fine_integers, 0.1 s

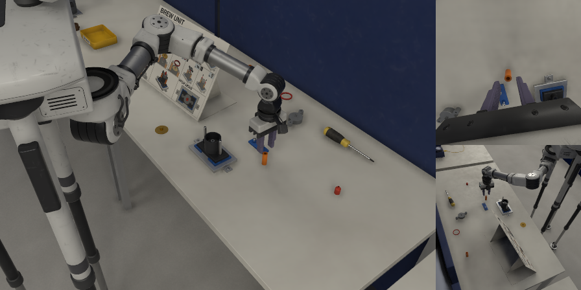R 725 65 76, 0 0 -100, -96 -29 0, 34. Base. Camera 244 -856 988, 25 71 -66, 94 -33 0
72461,6523,7566,-25192,18748,-6,3400,0,0,0

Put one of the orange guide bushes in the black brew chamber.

72484,6466,7212,-25195,18748,-7,3400,6,3,0
